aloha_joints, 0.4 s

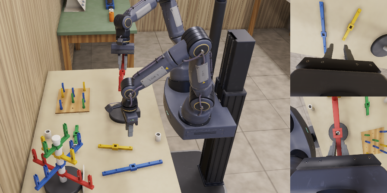R joints -6 18 27 100 -15 65 -45, 404 -42 272, 3 26 -96, 99 -12 0, 15. L joints -12 16 -23 111 -17 52 9, 398 293 151, 0 0 -100, 16 -99 0, 34. Torso joints 505. Base. Camera 480 1306 1071, -12 -80 -59, -99 12 3
[-0.210, 0.276, -0.403, 1.941, -0.303, 0.902, 0.165, 0.31, -0.100, 0.320, 0.470, 1.742, -0.256, 1.139, -0.791, 0.14, 0.505, 0.000, 0.000, 0.000]

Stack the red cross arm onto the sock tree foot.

[-0.210, 0.276, -0.403, 1.941, -0.303, 0.901, 0.166, 0.31, -0.076, 0.320, 0.459, 1.830, -0.260, 1.043, -0.804, 0.00, 0.505, 0.000, 0.000, 0.000]
